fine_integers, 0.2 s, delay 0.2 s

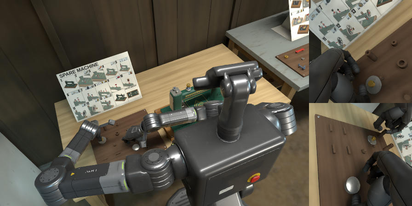R 358 243 35, 0 0 -100, 57 82 0, 32, tips 15 14 109, 15 80 110, 7 43 74, -10 40 66, -21 39 60. L 478 402 56, 0 0 -100, -100 0 0, 15, tips 17 -26 106, 17 -69 107, 6 -43 74, -10 -40 66, -21 -39 60. Base. Camera -276 295 1036, 64 -18 -75, -36 -93 -8
35752,24293,3539,9392,29945,-12,3239,1509,1432,10855,1530,8031,10997,652,4312,7376,-983,4045,6612,-2088,3867,5993,47839,40150,5648,22224,-22164,26,1548,1698,-2550,10615,1722,-6869,10742,610,-4327,7393,-958,-4023,6582,-2117,-3882,5955,0,0,0

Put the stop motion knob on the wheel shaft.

35798,24287,2387,9396,29951,7,3202,1514,1444,10842,1530,8026,11001,654,4313,7386,-985,4051,6570,-2067,3860,5996,47826,40158,5637,22227,-22165,30,1530,1694,-2566,10620,1723,-6874,10737,610,-4328,7403,-959,-4008,6508,-2086,-3916,5886,0,26,1
